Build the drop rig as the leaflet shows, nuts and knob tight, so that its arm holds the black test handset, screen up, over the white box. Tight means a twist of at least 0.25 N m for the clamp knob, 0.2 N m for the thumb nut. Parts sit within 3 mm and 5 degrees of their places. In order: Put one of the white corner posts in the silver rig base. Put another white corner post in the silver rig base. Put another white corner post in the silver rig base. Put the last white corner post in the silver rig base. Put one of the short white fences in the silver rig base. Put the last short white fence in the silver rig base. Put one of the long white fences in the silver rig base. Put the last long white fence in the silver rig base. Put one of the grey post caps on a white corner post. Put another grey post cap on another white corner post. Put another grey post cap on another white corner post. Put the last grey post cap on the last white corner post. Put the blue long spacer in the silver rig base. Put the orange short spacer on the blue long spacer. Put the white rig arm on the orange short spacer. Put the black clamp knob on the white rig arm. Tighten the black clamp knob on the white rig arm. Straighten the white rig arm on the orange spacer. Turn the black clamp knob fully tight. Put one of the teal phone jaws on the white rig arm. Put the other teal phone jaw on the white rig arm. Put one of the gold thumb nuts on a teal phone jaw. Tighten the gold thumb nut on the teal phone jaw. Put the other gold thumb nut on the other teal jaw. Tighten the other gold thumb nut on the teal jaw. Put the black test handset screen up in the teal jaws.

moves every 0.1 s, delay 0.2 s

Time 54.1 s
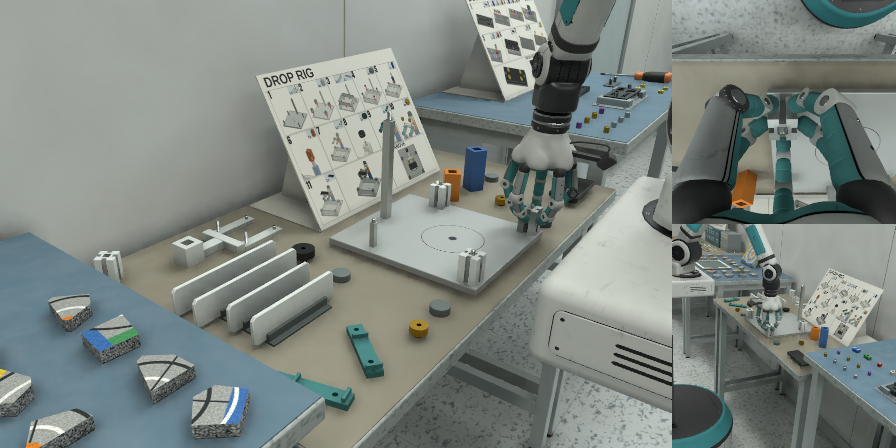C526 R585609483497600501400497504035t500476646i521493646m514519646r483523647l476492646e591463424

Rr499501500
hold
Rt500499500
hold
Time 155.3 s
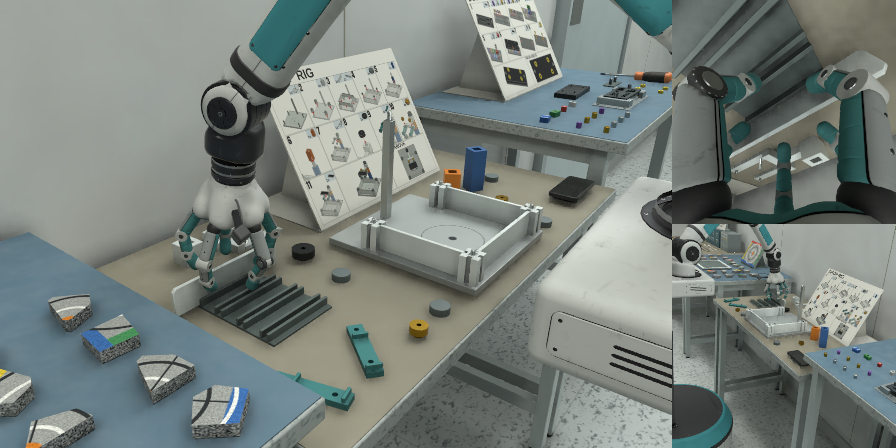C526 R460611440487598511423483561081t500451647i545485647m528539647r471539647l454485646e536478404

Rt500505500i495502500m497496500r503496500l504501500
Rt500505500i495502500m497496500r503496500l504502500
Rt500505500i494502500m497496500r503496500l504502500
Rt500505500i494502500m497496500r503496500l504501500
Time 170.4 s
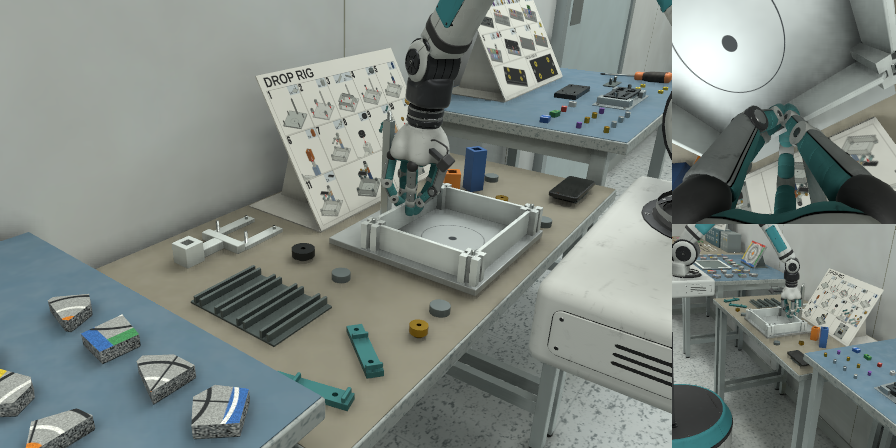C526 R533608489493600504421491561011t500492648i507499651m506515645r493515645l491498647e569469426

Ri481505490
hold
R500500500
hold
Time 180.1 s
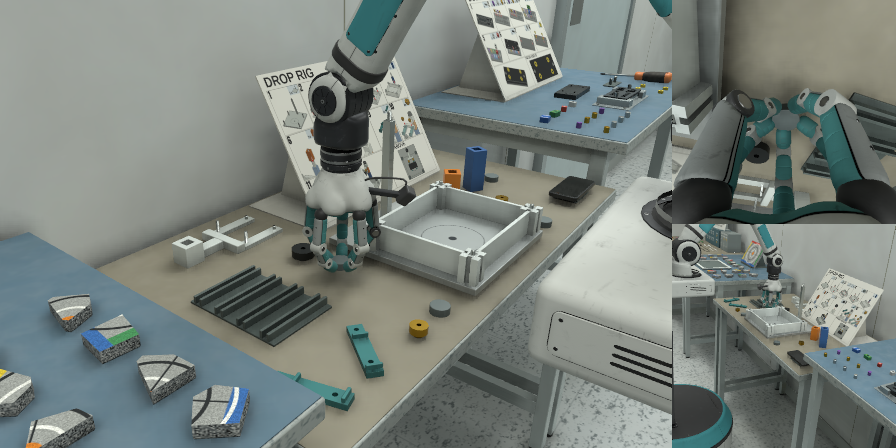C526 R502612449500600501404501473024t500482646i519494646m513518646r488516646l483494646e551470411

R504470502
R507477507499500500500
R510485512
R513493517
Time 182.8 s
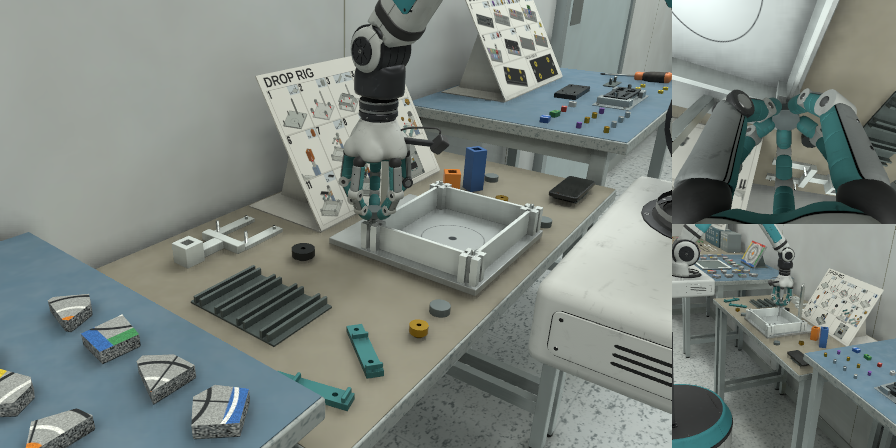C526 R515601470499600500404499473024t500482646i519494646m513518646r488517646l483495646e563465415

hold
R502500499
hold
hold
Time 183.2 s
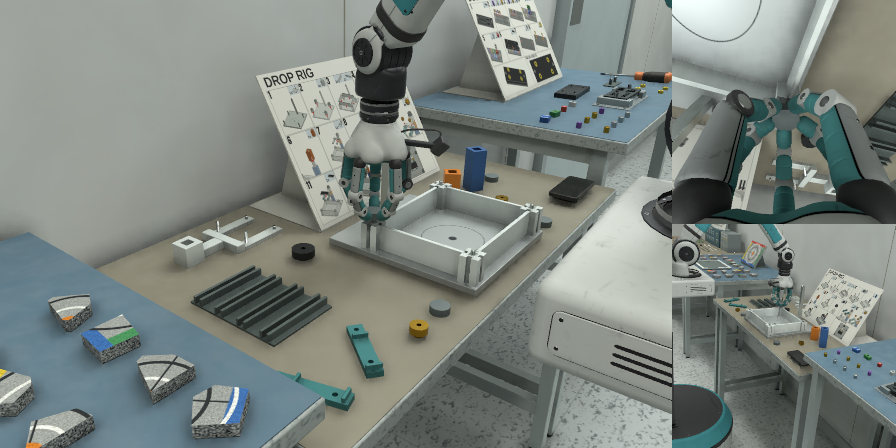C526 R516601470499600500404499473024t500482646i519494646m513518646r488517646l483495646e563465415

hold
R500500500
hold
R500500500
R501501500
hold
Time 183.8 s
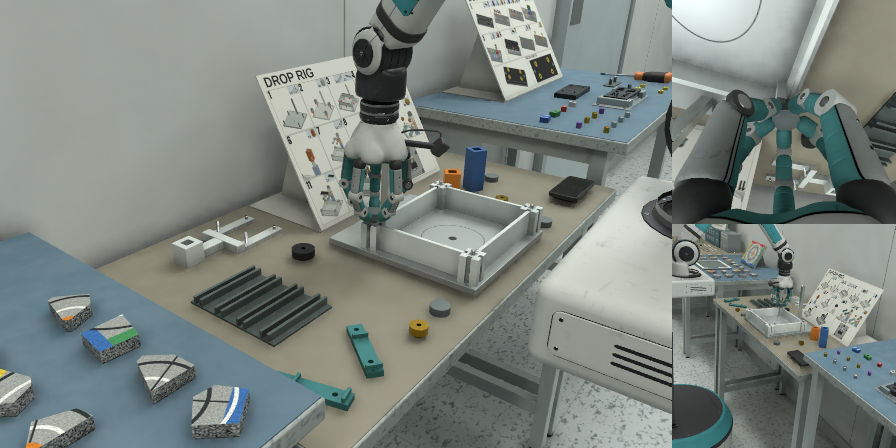C526 R515601470499600500404499473024t500482646i519494646m513518646r488517646l483495646e563466415

R501501500i482508489m485483487r516482486l516506491
R501501500
R501501499
R500502499
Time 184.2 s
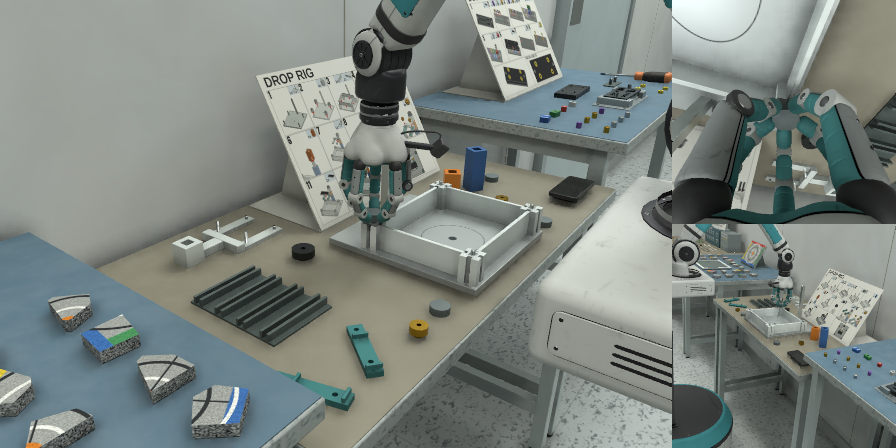C526 R515602470499600500404499473024t500482646i520494646m513518646r488517646l483495646e562466416

R500502500
R500501501
R501501501
R501501501
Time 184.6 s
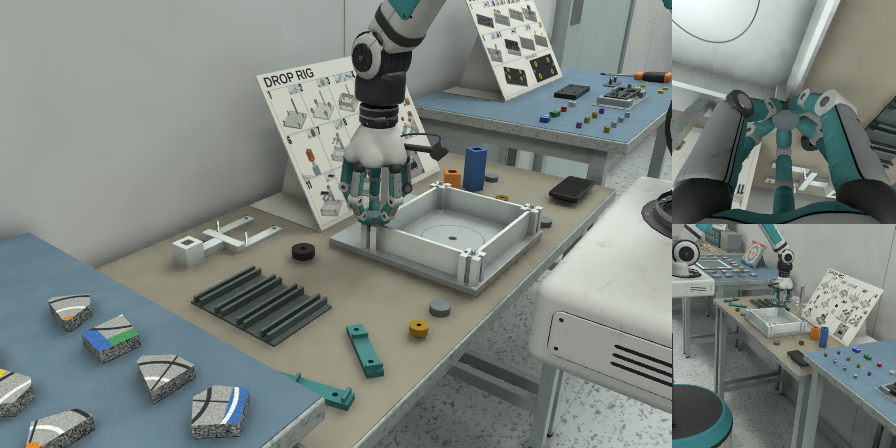C526 R515603470499600500404499473024t500482646i520494646m513518646r488516646l483495646e562466416

R500502501
hold
R500502500
R500503500
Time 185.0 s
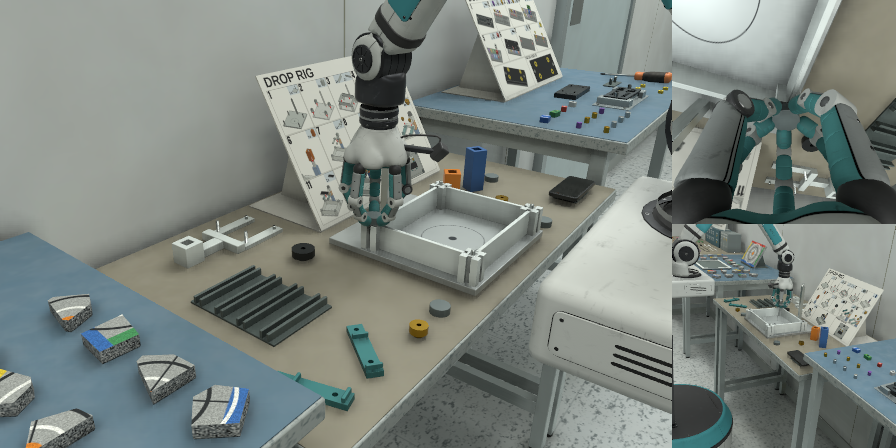C526 R515603470499600500404499473024t500482646i520494646m513518646r488516646l483495646e562467417

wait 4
R500504501
hold
R501505500
R501506500
hold
R500506500t499513494i481507489m485482487l515505492
hold
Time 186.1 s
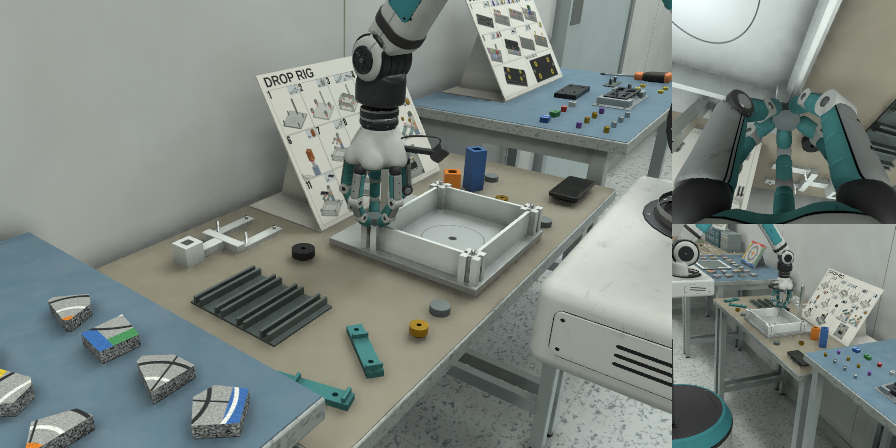C526 R516604470499600501404499473024t500483645i520495646m513519646r488517646l483495646e562467417

Rt500514493i480505489m488482489r513482488l519505489
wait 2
R499506500
R499505500i480506488m486483488l518506488
R499504500
R500502501
R500501501
R500500500
R500499500
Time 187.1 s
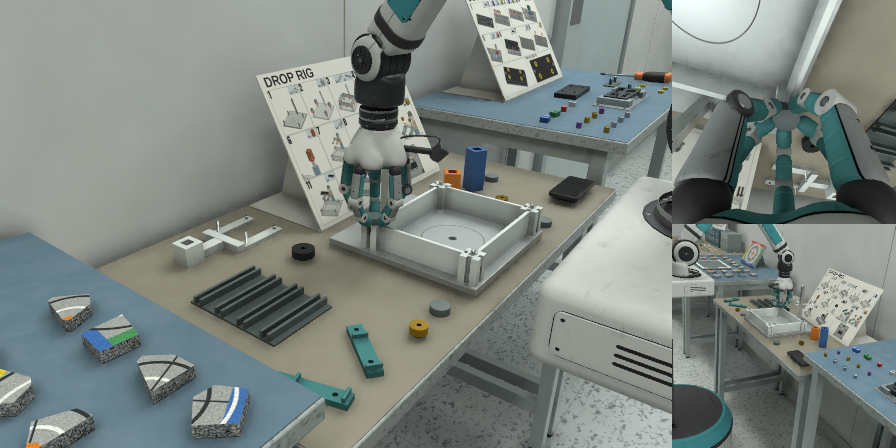C526 R515604470499600500404499473024t500482646i520494646m514518646r488516646l483495645e561467417

R500497500
hold
R500496501
hold
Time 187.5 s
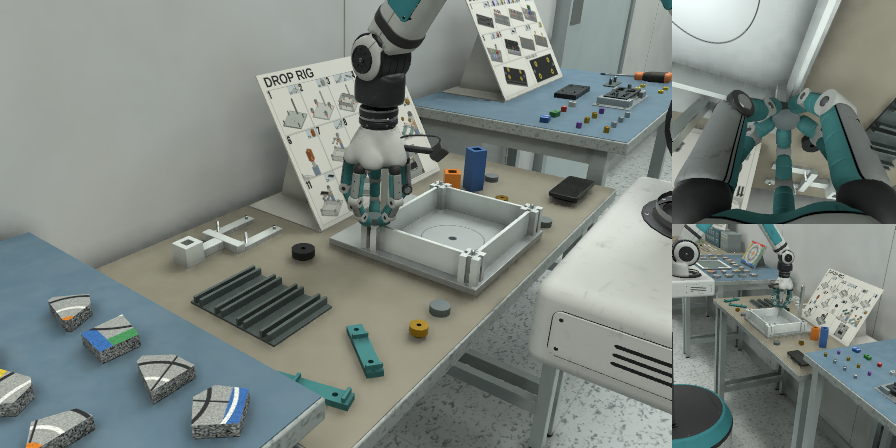C526 R515603470499600500404499473024t500482646i520494646m513518646r488516646l483494646e562467417

hold
Rt500511494i485505492m490487492r510487491l514505492
Rt500504499i495502498m497495498r504495498l505502498
Rt500499500i501500500m500501500r500501500l499500500
hold
Rt500500499i500500499m500501499r499501499
Rt500500499i500500499l499500499
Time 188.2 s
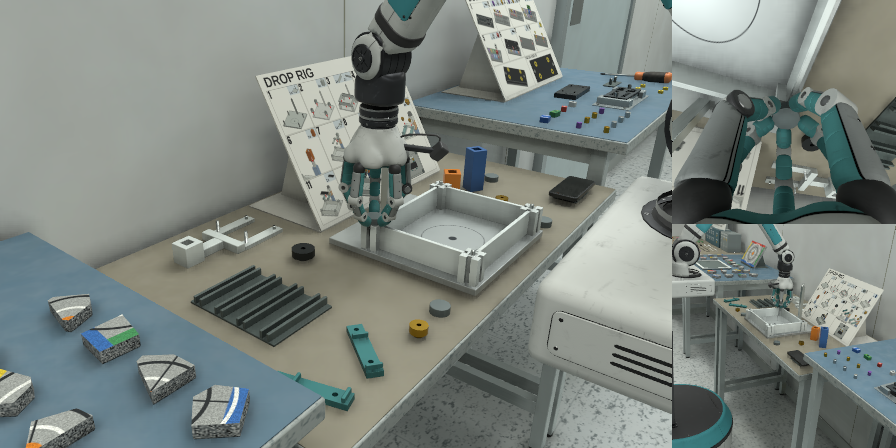C526 R515603470499600500404499473028t500480647i522493647m515519647r487517647l482494646e562466416

Rt500498499i501499499m501502499r498502500l497499500
Rt500492499i505498499m504505499r496505500l493498500
Rt500490500i508497500m505507500r496506501l492497501
Rt500493500i506498500m503504501r497505500l493498501
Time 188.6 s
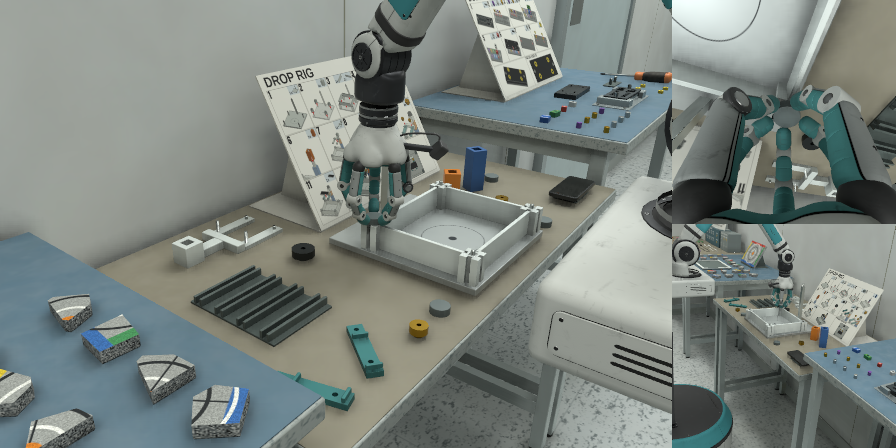C526 R515603470498600501404499473033t500477646i524492646m516521646r486519646l479493646e562466416

Ri502499501m500501501
Ri499501500
Rt500501500m498498500
Rm499499500
R501499499i499500500
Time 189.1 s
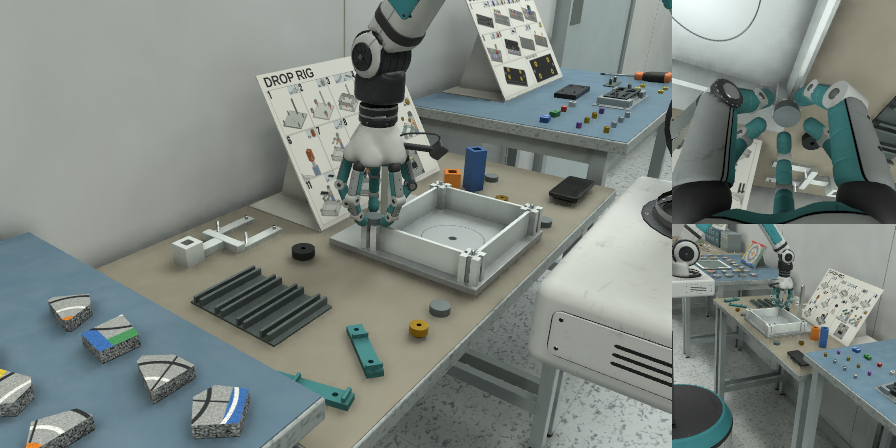C526 R515603470499600500404499473043t500471646i529491646m517524647r483524646l473491647e562466416

R501496499
R501493499
R501490499
R501488499
R501488500
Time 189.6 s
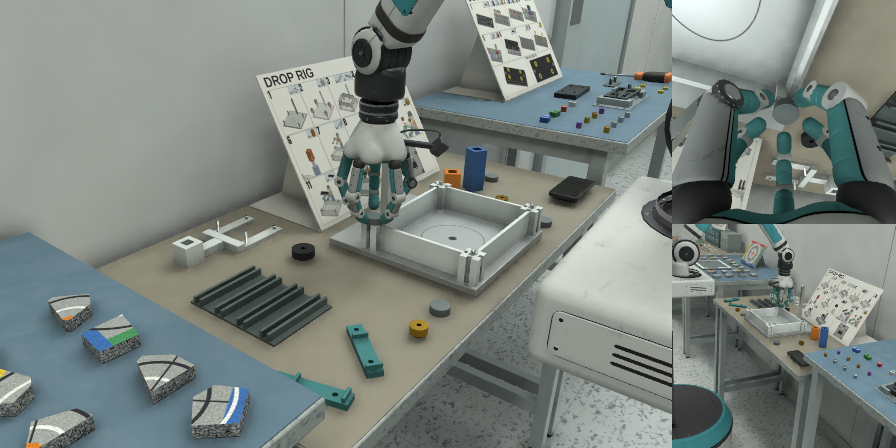C526 R515601470499600500404499473043t500471646i528491646m517524647r483524646l472491647e563466415

R501492500
R501496500
hold
hold
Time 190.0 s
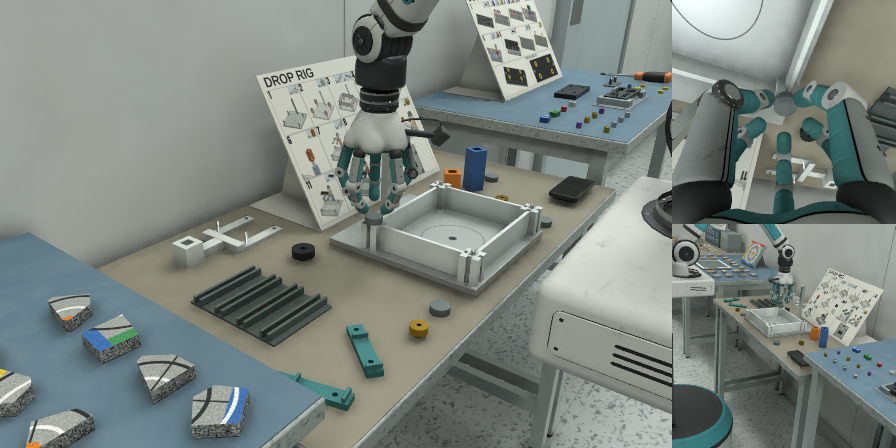C526 R515597470499600500404499473043t500471646i528491646m517524647r483524646l472491647e564464413

hold
R503499495500501500500
R506499488500502500500
R511498476500503500500
R516498466500504500500
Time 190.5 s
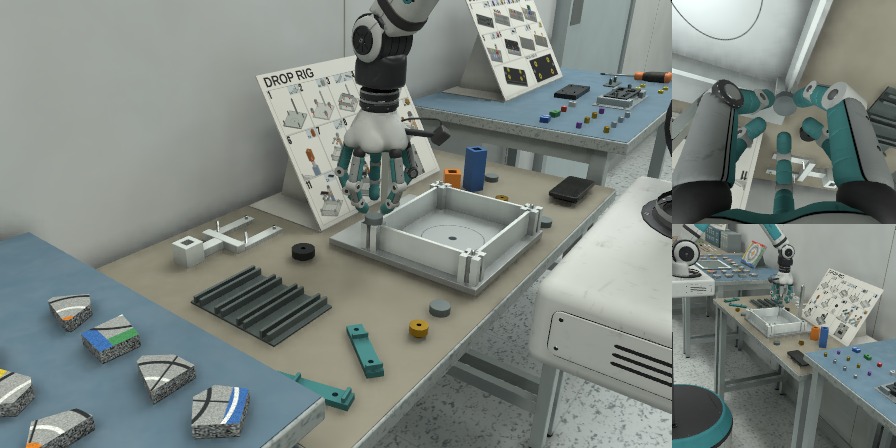C526 R516597469499600500404499473043t500471646i528491646m517524647r483524646l472491647e565464413

R519498459500505500500
R521498456500505499500
R520498455499505499500
R519499456499505500500
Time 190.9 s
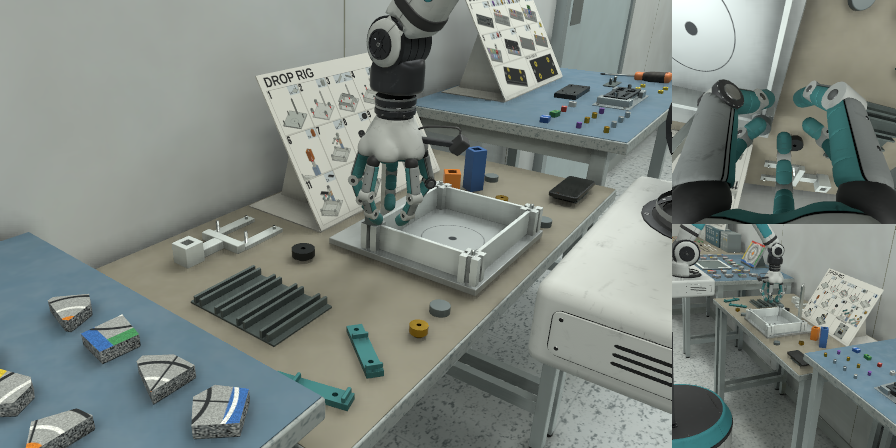C526 R523596453499600501402499480043t500471646i528491646m517524647r483524646l472491647e571457402

R519503458499505500500
R520508461499504499500
R518514469
R513518478
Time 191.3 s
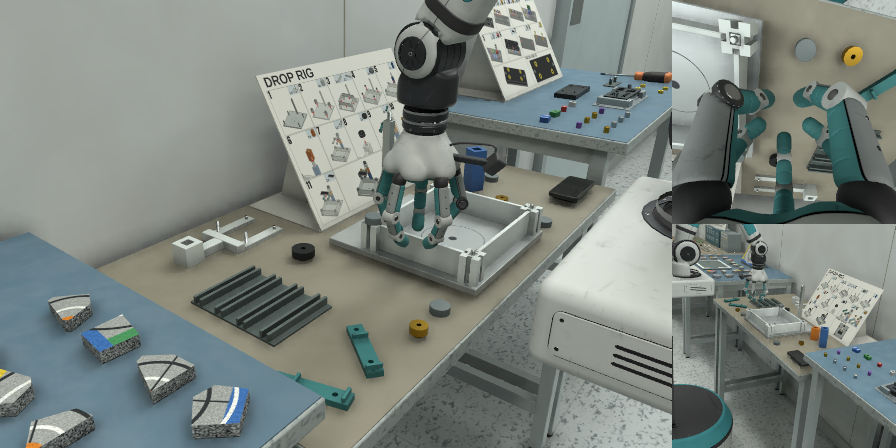C526 R530597436499600501401499486043t500471646i528491646m517524647r483524646l472491647e577454394

R507521488
R503521496
R501516500
R501510501
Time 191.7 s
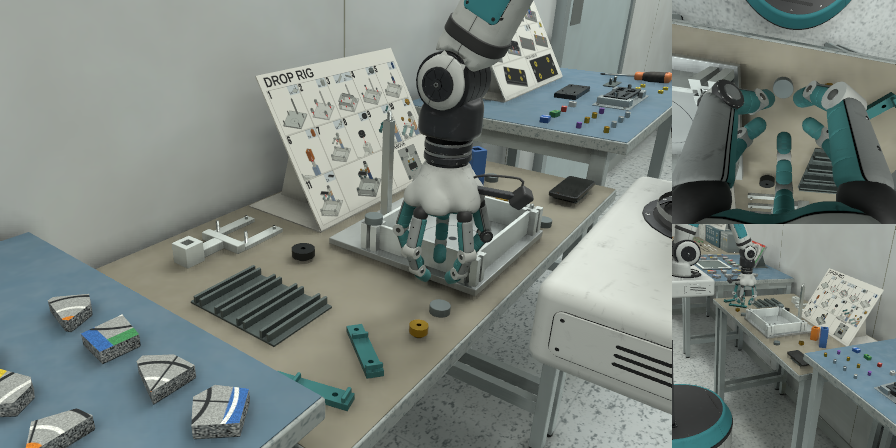C526 R535605426500600500401500488043t500471646i528491646m517524647r483524646l472491647e574455395

R501504501
hold
hold
R502502500
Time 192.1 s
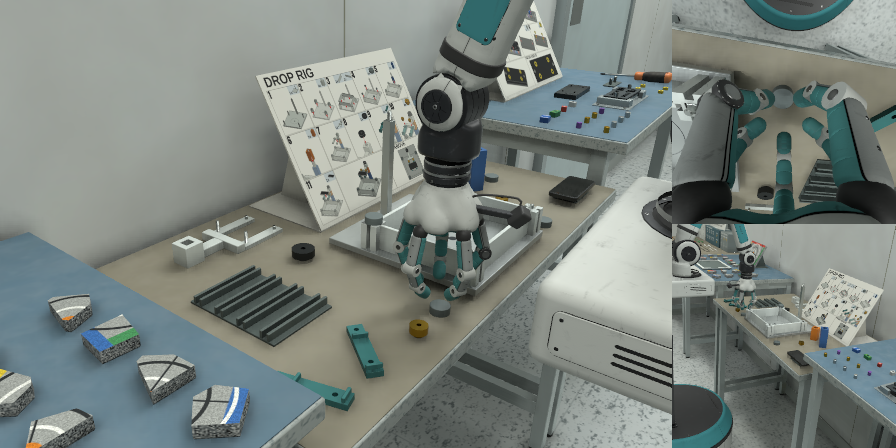C526 R536610426500600500401500488043t500471646i528491646m517524647r483524646l472491647e571456397

R503506500
R503510500
R502512500500501501500
R502514500
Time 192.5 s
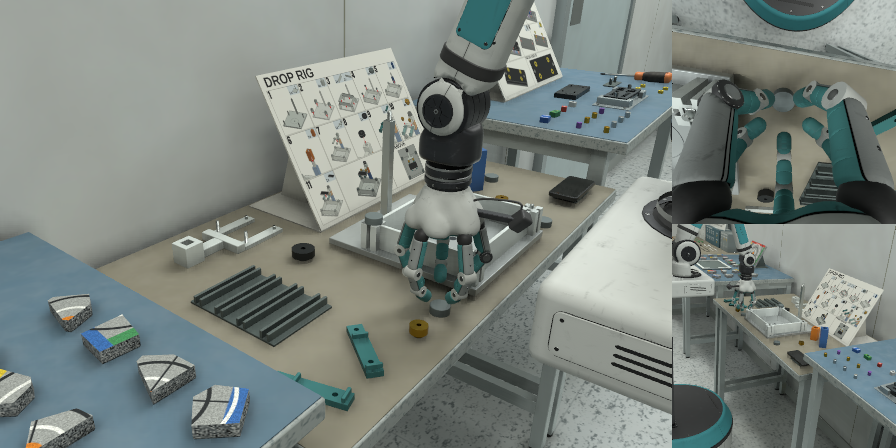C526 R536611426500600500401500488043t500471646i528491646m517524647r483524646l472491647e570456398

R503514500
R502511500
R502507500
hold
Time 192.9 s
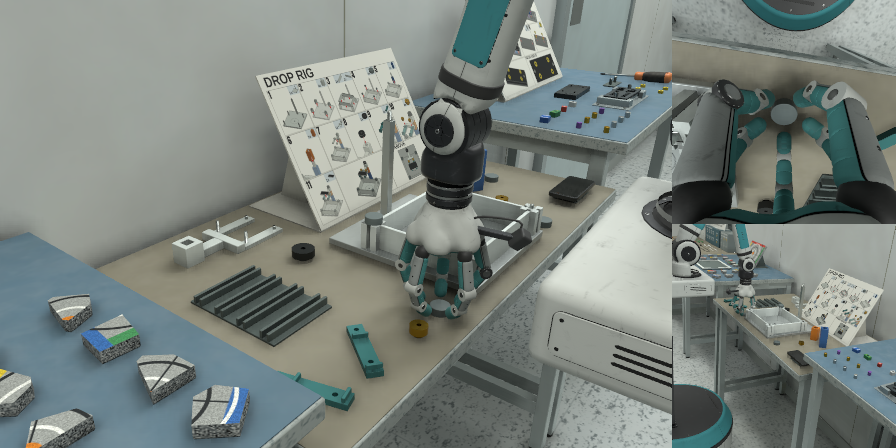C526 R537618426500600500401500489043t500471646i528491646m517524647r483524646l472491647e565459403

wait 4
R501501500l499499500
hold
hold
Rt500502500i497501500m498497500r502498500l503501500
Rt500504500i496502500m497496500r503496500l504501500
hold
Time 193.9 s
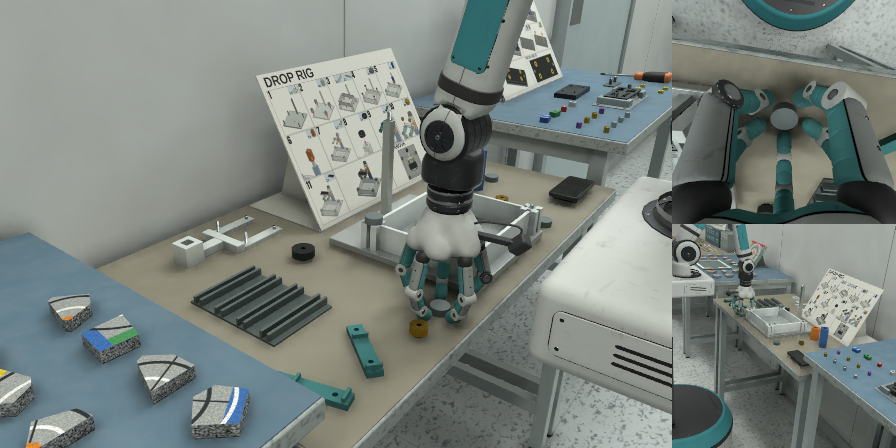C526 R537619426500600500401500489043t500471646i528491646m517524646r483524646l472491646e564460404

Rt500504500i496502500m497496500r502496500l504501500
Rt500504500i496501500m497496500r502496500l504501500
Ri496501500m497496500r502496500l504501500
Rt500504500i496501500m497496500r503496500l504501500
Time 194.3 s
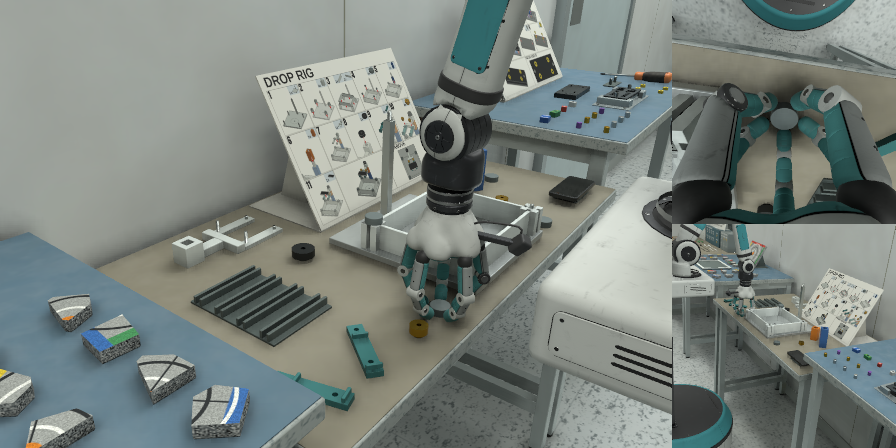C526 R537619426500600500401500489033t500476646i523493646m514520646r486520646l476492646e564460404

Rt500504500i496501500m497496500l504501500
Rt500501500i499500500m499499500r501499500l501501500
Rt500505497i491503495m495492495r506493495l508503495
Rt500511493i484505490m490486490r510486490l516505490
Rt500514492i480507488m488482487r513483488l520507488
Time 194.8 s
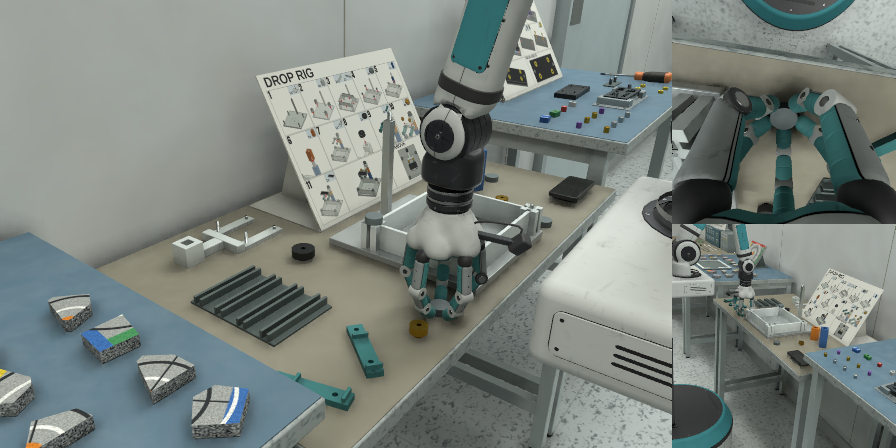C526 R537619426499600500401499489027t500478647i521493647m512517647r487517647l479493647e564460404

Ri481506489m488484489r512484489l519506489
Rr511484489
hold
R501499500
R502497500
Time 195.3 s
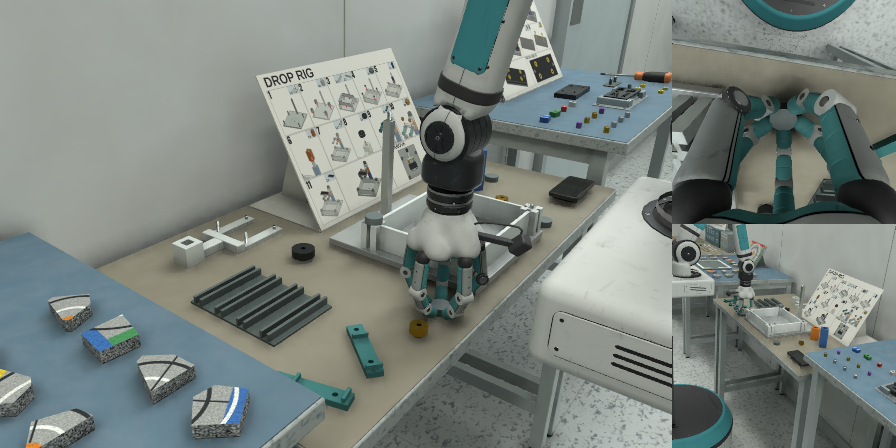C526 R537619426500600500401500489024t500479645i519494646m511516646r488516646l480494646e564460404

R502491500
R502483501
R502474502
R503466502
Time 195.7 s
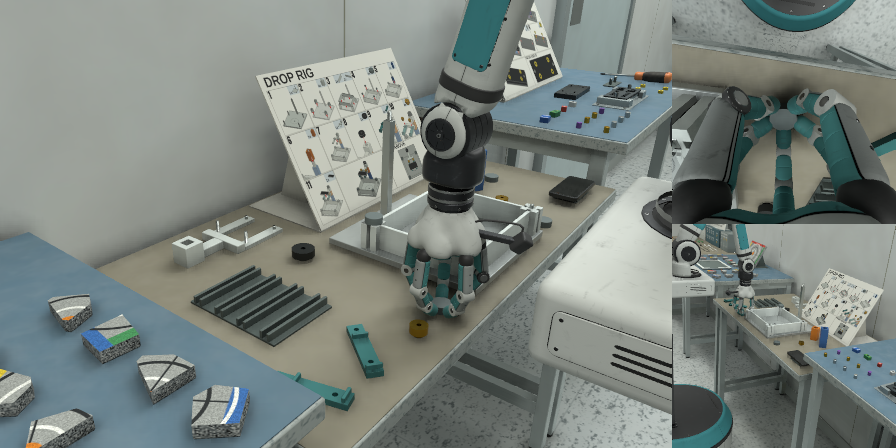C526 R537616426500600500401500489024t500479645i519494646m511516646r488516646l480494646e567458401

R505464505
R509467510
R515475518
R521484527
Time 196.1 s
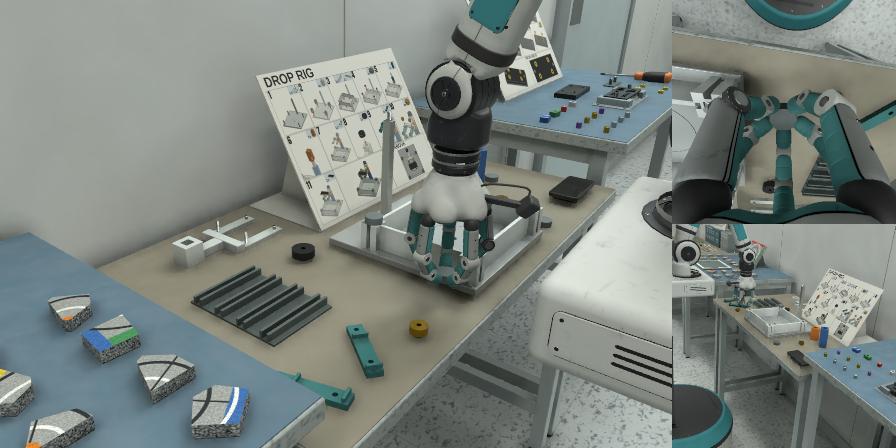C526 R539602428499600500401499489024t500479645i519494645m511516646r488516646l480494646e580453391

R523493529
R520500524
R514505515
R507508507
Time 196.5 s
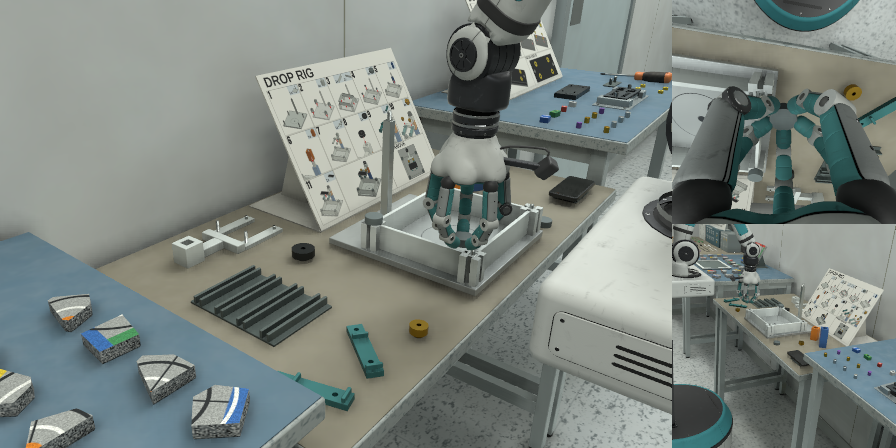C526 R546596437499600500401499489024t500479645i519494645m511516646r488516646l480494646e585452391

R503507502
R501504500
Rm489484489l519505489
R501500500
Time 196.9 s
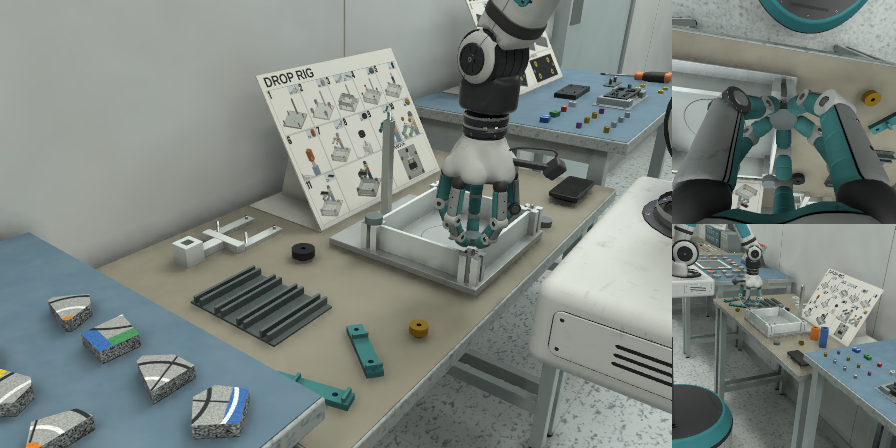C526 R550599441499600500401499489024t500479645i519494645m511516646r488516646l480494646e583453394

hold
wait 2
R501501500
hold
R502502500500500499500
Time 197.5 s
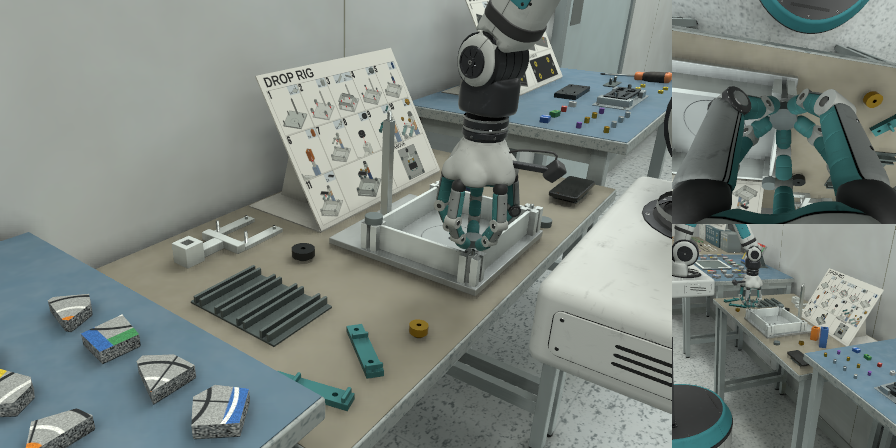C526 R550600441500600500401500489024t500479645i519494645m511516646r488516646l480493646e583453395

R502503500
R501503500
R501502500
R501501500
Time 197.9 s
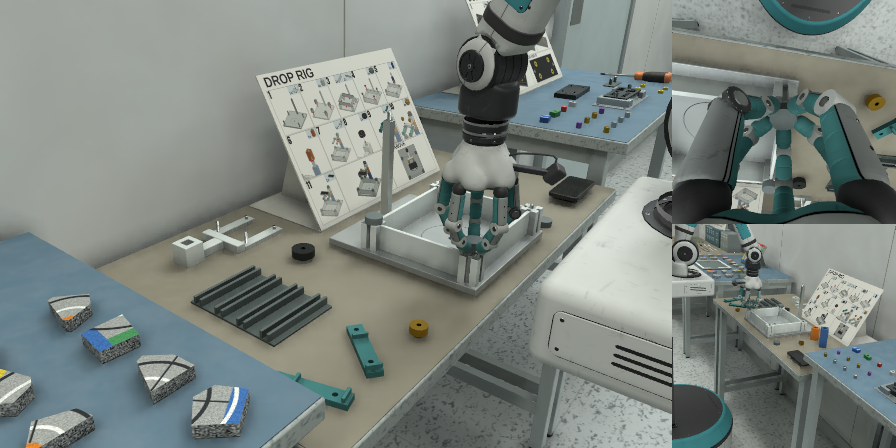C526 R550601441501600500401501489024t500479645i519494645m511516646r488516646l480493646e582453396

hold
R501500500
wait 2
R501500499
R501502499
R501502500r510484489
